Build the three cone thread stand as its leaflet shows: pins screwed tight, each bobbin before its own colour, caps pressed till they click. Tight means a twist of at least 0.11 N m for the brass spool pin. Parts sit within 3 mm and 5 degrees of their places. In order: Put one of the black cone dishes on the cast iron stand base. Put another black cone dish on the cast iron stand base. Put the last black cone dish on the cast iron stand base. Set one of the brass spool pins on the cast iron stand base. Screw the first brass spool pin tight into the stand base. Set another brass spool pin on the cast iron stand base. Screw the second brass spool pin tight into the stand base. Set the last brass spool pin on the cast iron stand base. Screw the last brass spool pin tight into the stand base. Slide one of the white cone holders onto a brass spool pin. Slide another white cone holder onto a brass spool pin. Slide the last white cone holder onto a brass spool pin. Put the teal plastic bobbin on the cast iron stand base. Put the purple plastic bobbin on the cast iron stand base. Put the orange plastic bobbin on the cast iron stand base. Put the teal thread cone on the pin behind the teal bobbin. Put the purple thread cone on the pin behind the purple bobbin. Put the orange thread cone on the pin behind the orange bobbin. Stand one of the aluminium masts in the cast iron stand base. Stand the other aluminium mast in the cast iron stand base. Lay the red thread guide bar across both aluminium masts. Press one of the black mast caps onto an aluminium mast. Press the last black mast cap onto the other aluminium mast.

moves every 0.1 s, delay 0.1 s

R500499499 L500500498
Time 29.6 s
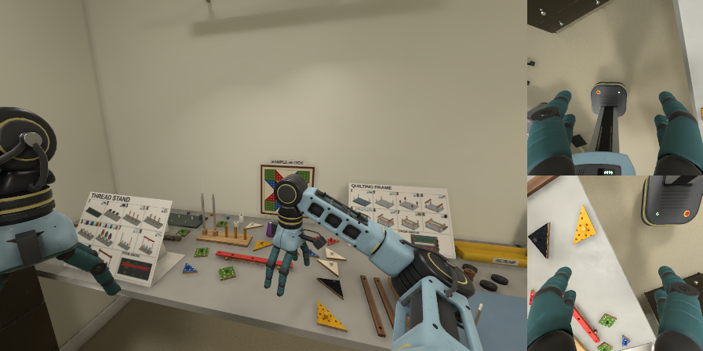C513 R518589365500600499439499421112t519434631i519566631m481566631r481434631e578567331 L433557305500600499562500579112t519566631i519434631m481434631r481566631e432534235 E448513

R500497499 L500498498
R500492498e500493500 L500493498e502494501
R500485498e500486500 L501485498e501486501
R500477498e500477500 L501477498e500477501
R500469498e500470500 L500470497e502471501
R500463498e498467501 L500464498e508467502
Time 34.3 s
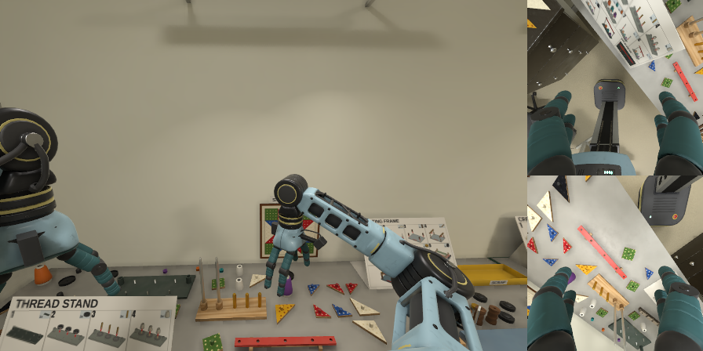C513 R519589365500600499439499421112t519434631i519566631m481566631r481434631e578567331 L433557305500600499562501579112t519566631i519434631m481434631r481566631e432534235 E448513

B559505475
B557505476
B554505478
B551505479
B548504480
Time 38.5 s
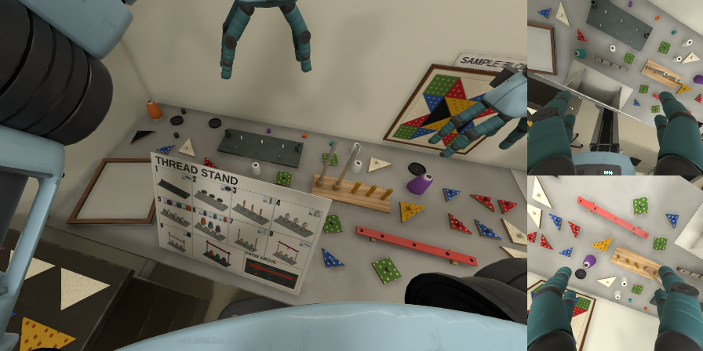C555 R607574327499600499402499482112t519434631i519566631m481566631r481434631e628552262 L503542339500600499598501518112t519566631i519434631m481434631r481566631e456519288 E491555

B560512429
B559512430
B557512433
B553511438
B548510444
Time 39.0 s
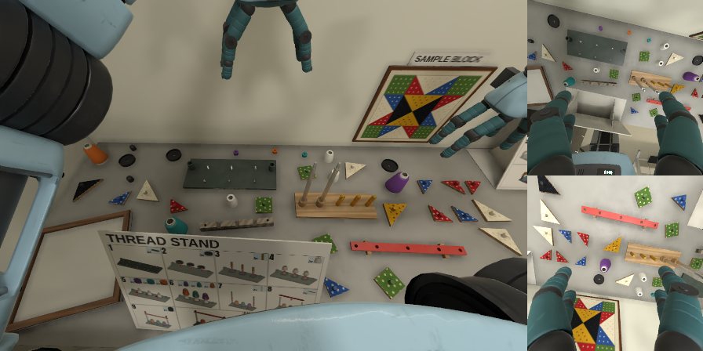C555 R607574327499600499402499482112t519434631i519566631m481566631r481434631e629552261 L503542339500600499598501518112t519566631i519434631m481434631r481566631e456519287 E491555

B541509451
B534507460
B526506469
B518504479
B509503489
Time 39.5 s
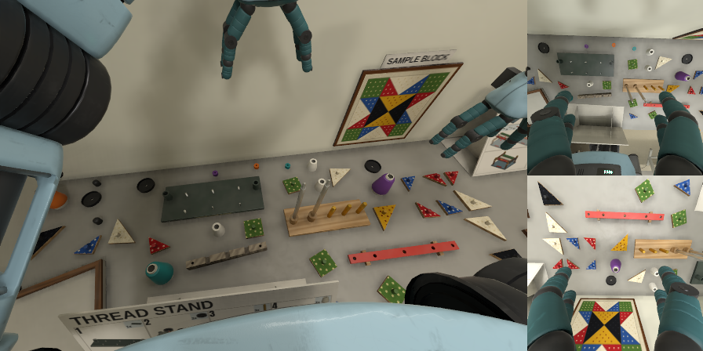C555 R607574326499600499402499482112t519434631i519566631m481566631r481434631e628552260 L503542339499600499598501518112t519566631i519434631m481434631r481566631e456519287 E491555

hold
hold
hold
hold
B499499501
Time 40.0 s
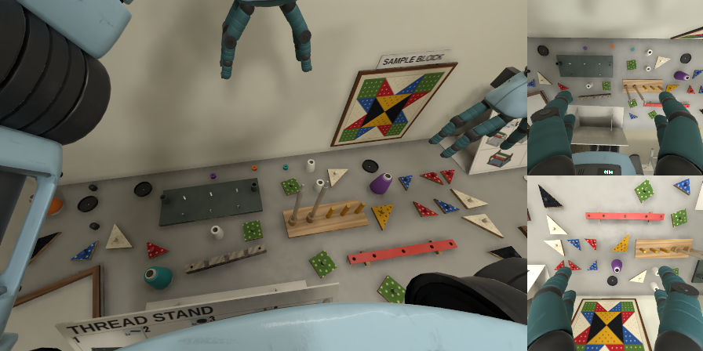C555 R607574327499600499402499482112t519434631i519566631m481566631r481434631e628552262 L503542339500600499598501518112t519566631i519434631m481434631r481566631e455519288 E491555

B494496508
B491494513
hold
hold
hold
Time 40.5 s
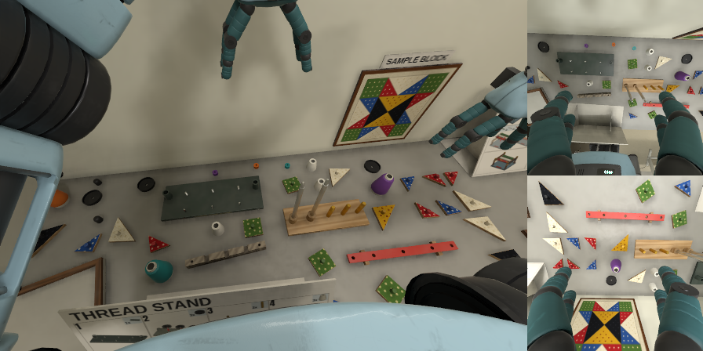C555 R607574327499600500402499482112t519434631i519566631m481566631r481434631e627552263 L503542339499600500598501518112t519566631i519434631m481434631r481566631e455519289 E491555

hold
hold
hold
hold
hold
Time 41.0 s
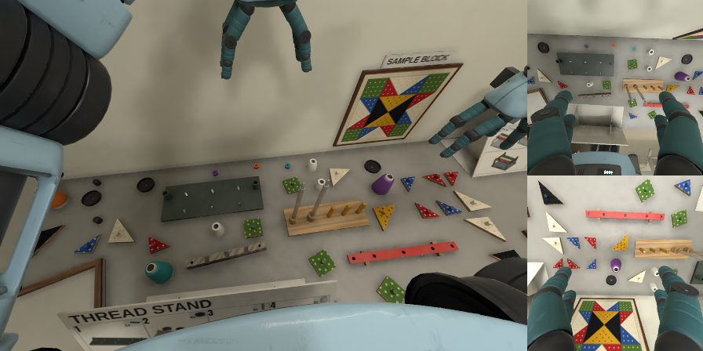C555 R607574327499600499402499482112t519434631i519566631m481566631r481434631e628552261 L503542339500600499598501518112t519566631i519434631m481434631r481566631e456519288 E491555

hold
hold
hold
hold
hold
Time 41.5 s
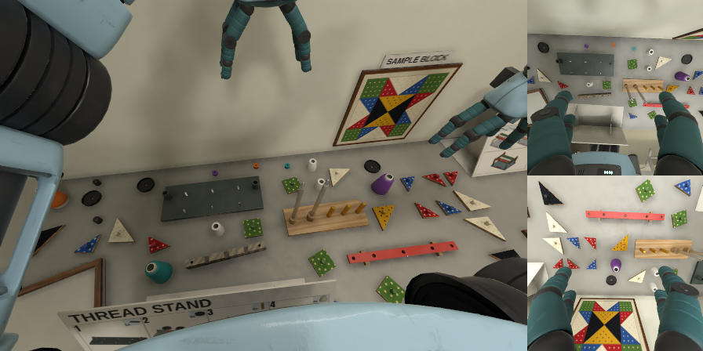C555 R607574327499600499402499482112t519434631i519566631m481566631r481434631e628552261 L503542339500600499598501518112t519566631i519434631m481434631r481566631e456519288 E491555

hold
hold
B499500501
B497499504
B495499506
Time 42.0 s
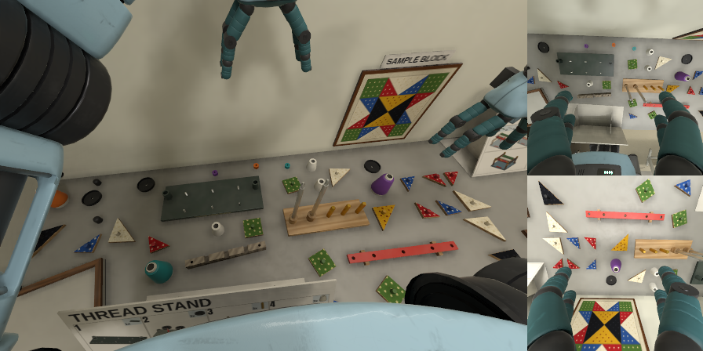C555 R607574327499600499402499482112t519434631i519566631m481566631r481434631e628552261 L503542339500600499598501518112t519566631i519434631m481434631r481566631e456519288 E491555

B495499506
B500500500
E511503
E532509
E553515
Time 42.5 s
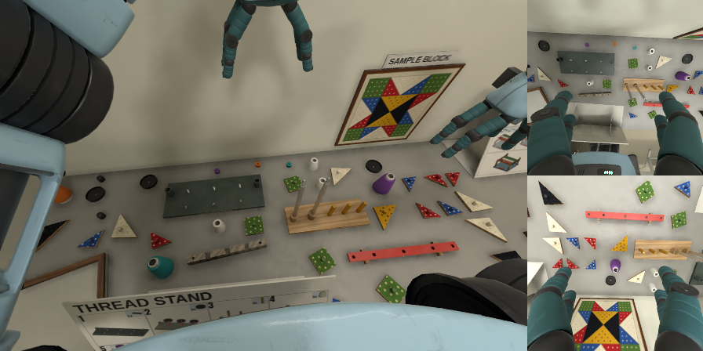C555 R610574323499600499401499486112t519434631i519566631m481566631r481434631e629552257 L506542339500600499599501514112t519566631i519434631m481434631r481566631e458519290 E493556

E559516
E544512
hold
hold
hold
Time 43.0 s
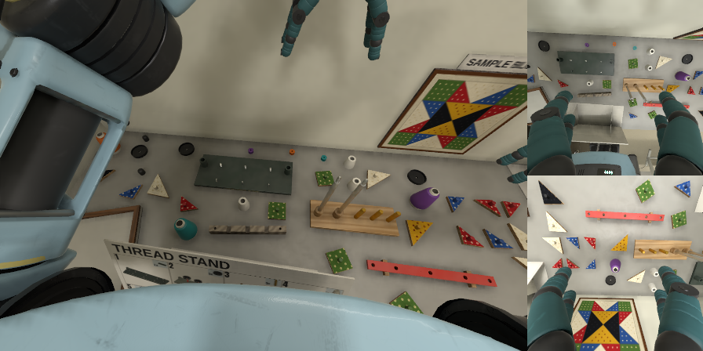C559 R626573300499600500400499507112t519434631i519566631m481566631r481434631e631551232 L528541338499600499600501493112t519566631i519434631m481434631r481566631e470518299 E505559

hold
hold
hold
hold
R499500499
